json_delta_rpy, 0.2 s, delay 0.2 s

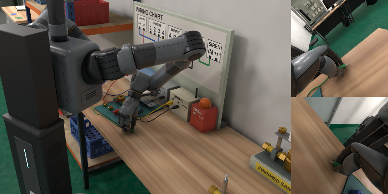R 240 -181 17, 0 -4 -100, -100 5 -1, 11, tips 17 32 124, 25 58 125, 6 61 125, -13 40 67. L 340 197 19, 2 3 -100, 87 -49 0, 9, tips 16 -33 124, 25 -59 126, 6 -60 125, -13 -40 67. Base. Camera -674 -862 747, 75 49 -45, 56 -83 2

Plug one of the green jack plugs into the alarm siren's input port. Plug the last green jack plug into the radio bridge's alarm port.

{"right": {"position": {"x": 4.0, "y": 2.2, "z": 36.4}, "rotation": {"roll": 1.1, "pitch": -0.3, "yaw": 2.4}, "grip": 0.00, "thumb": {"thumb_x": 0.8, "thumb_y": 14.0, "thumb_z": -4.9}, "index": {"index_x": -1.1, "index_y": -6.0, "index_z": -2.4}, "middle": {"middle_x": 0.0, "middle_y": -1.1, "middle_z": -2.6}, "ring": {"ring_x": 0.1, "ring_y": -0.1, "ring_z": -1.8}}, "left": {"position": {"x": 0.7, "y": -4.4, "z": 36.6}, "rotation": {"roll": -0.7, "pitch": 0.7, "yaw": -1.8}, "grip": 0.00, "thumb": {"thumb_x": 2.0, "thumb_y": -19.4, "thumb_z": -8.4}, "index": {"index_x": -1.1, "index_y": 8.8, "index_z": -2.8}, "middle": {"middle_x": 0.0, "middle_y": 8.4, "middle_z": -3.8}, "ring": {"ring_x": 0.0, "ring_y": 0.0, "ring_z": -3.1}}}
